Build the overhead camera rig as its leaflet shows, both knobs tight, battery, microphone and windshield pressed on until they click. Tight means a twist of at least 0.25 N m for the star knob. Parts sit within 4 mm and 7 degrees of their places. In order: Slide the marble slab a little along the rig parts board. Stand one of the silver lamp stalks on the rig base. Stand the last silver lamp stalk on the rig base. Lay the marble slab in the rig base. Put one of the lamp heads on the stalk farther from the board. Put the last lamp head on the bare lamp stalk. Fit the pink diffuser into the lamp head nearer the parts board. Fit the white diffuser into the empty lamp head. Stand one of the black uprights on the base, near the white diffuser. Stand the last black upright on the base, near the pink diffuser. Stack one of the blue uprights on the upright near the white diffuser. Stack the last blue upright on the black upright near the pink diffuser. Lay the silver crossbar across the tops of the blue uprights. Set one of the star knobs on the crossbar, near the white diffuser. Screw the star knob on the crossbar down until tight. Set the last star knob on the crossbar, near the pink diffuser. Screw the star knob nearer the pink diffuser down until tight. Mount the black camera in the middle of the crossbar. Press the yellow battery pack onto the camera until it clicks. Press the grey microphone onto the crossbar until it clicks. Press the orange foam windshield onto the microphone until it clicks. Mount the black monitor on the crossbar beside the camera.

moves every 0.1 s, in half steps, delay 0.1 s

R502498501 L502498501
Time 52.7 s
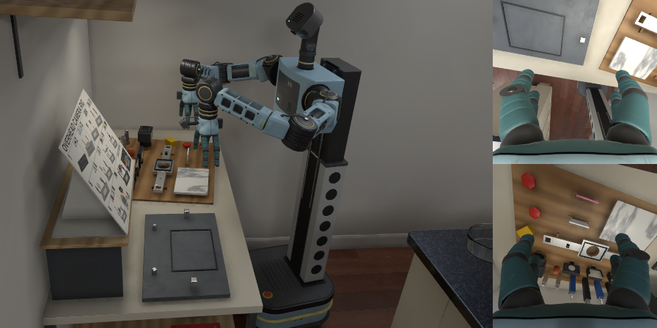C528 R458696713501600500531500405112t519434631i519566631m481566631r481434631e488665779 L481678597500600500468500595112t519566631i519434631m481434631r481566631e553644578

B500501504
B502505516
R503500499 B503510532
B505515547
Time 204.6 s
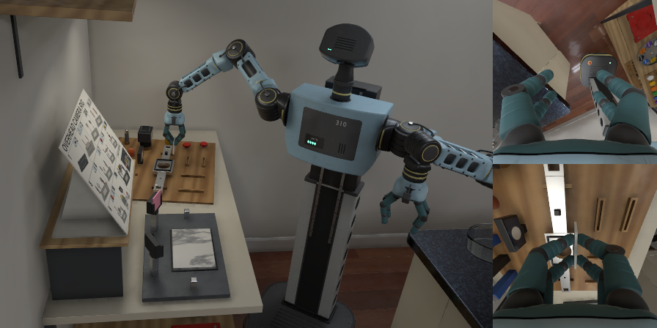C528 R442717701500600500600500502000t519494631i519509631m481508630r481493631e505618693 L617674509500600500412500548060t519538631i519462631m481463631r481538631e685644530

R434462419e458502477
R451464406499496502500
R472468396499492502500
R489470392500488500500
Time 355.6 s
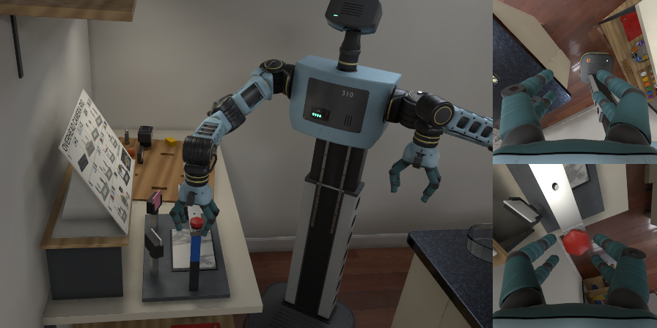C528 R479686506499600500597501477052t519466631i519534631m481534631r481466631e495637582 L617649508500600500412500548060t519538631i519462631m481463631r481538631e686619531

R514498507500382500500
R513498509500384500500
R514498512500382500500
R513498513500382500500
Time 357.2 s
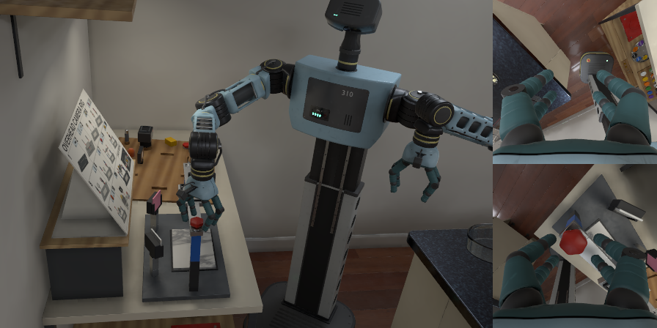C528 R481686514500600499413500549052t519466631i519534631m481534631r481466631e485637591 L617649508500600500412500548060t519538631i519462631m481463631r481538631e686618531

R483498508500382500500e499494497
R481498504500382500500
R481498500500382500500
R483498496500384500500
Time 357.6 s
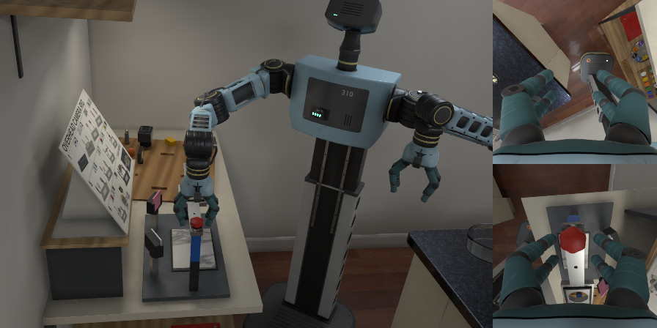C528 R479686514500600499400500491052t519466631i519534631m481534631r481466631e484635591 L617649508500600500412500548060t519538631i519462631m481463631r481538631e686618531

R487498494499392502500
R490498493499404502500
R492498495499424502500
R493498496500444500500
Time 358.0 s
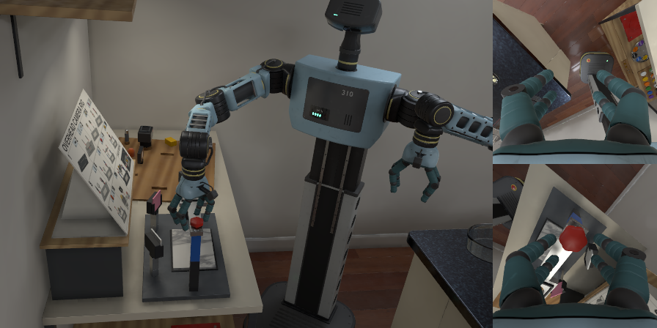C528 R476686513500600500427500432052t519466631i519534631m481534631r481466631e485633590 L617649508500600500412500548060t519538631i519462631m481463631r481538631e686618531

R496498499500466500500
hold
hold
hold
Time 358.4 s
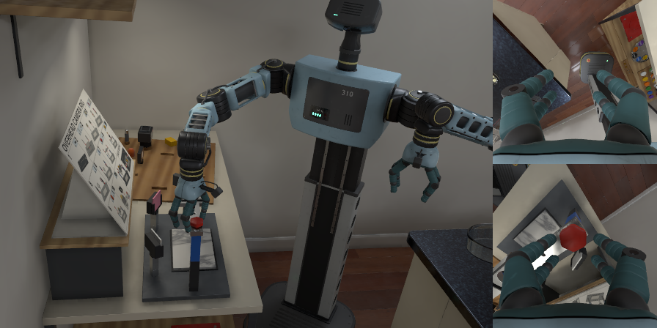C528 R475686512500600500452500412052t519466631i519534631m481534631r481466631e486632588 L617649508500600500412500548060t519538631i519462631m481463631r481538631e686618531

hold
R504498505t500502500i500497500m500497500r500504500
R507498504t500506500i500490499m500490499r500510499
R507498504t500505500i500495500m500495500r500505500
Rt500505500i500495500m500495500r500505500
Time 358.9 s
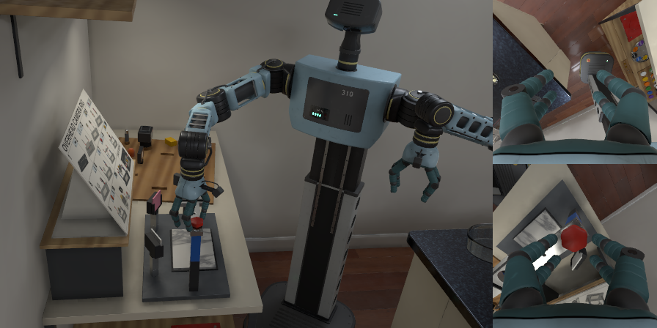C528 R476685512500600499453500412044t519469631i519530631m481529631r481471631e486632589 L617649508500600500412500548060t519538631i519462631m481463631r481538631e686618531

Rt500505500i500496500m500496500r500505500
Rt500505500i500495500
Rt500505500m500496500r500505500
Rt500499500i500501500m500496500r500505500
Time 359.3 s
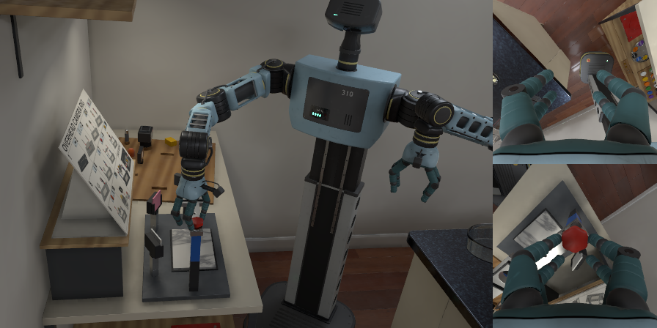C528 R476685512500600499453500412035t519474631i519526631m481525631r481476631e486632589 L617649508500600500412500548060t519538631i519462631m481463631r481538631e686618531

Rt500499500m500496500r500505500
Rm500496501r500505500
Rm500496501r500505500
Rm500496500r500505500
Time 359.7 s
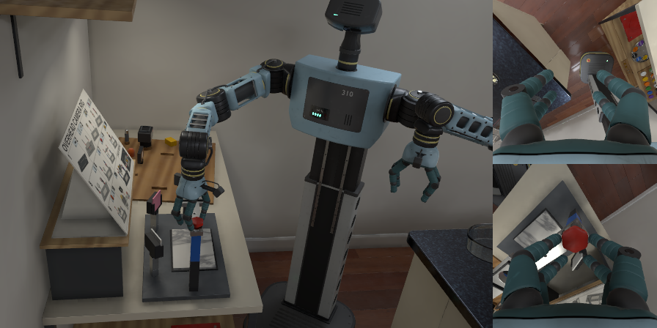C528 R476685512500600499453500412037t519474631i519527631m481521631r481481631e486632589 L617649508500600500412500548060t519538631i519462631m481463631r481538631e686618531

Rm500495500r500505500
Rm500494500r500505500
Rr500505500
Rm500495500r500505500
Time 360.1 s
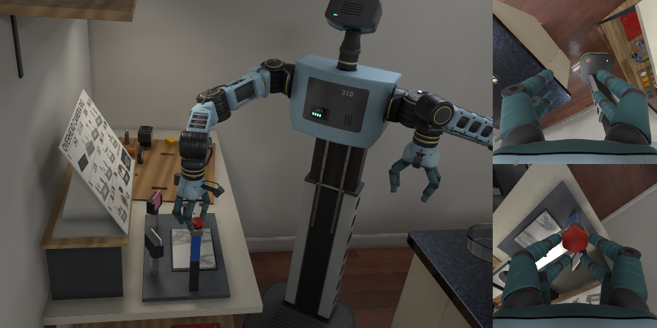C528 R476685512500600499453500412037t519474631i519527631m481515631r481487631e486632589 L617649508500600500412500548060t519538631i519462631m481463631r481538631e686618531

Rm500495500r500505500
Rm500495500r500505500
R502498504500506500500m500495500r500505500
R503498507500518500500m500495500r500504500
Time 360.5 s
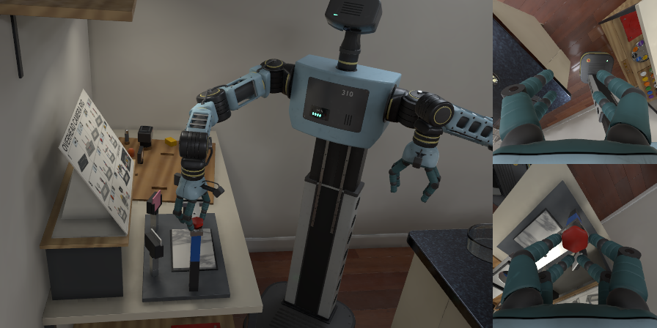C528 R476685512500600499453500412037t519474631i519527631m481510631r481492631e486632589 L617649508500600500412500548060t519538631i519462631m481463631r481538631e686618531

R505498508500532500500t500501500i500499500m500498500r500501500
R503500509500542500500t500507498i500489497m500490495r500509495
R505500510498548499500t500505500i500495500m500496499r500502500
R505500510498550499500t499500500i500499500m500498499r500501500
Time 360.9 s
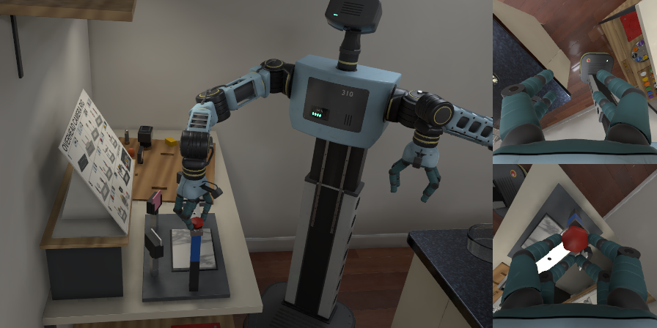C528 R476685513500600500437500422033t519476631i519525631m481507631r481495631e485632589 L617649508500600500412500548060t519538631i519462631m481463631r481538631e686618531

R506500509500550500500t500505499i500492498m500491496r500509496
R506500509500550500500t500511496i500482494m500482490r500518490
R507498507500550500500t500515495i500476492m500477487r500523487
R507498507500550500500i500478492r500521487
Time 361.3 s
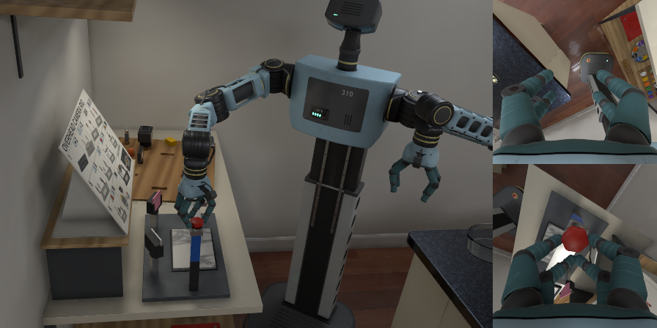C528 R477685514500600499417500444032t518477630i519525630m481506631r481495631e484633591 L617649508500600500412500548060t519538631i519462631m481463631r481538631e686618531

R507498507500550500500i500477492r500521487
R507498507500550500500e504512498
R508498505500550500500
R508498505500550500500
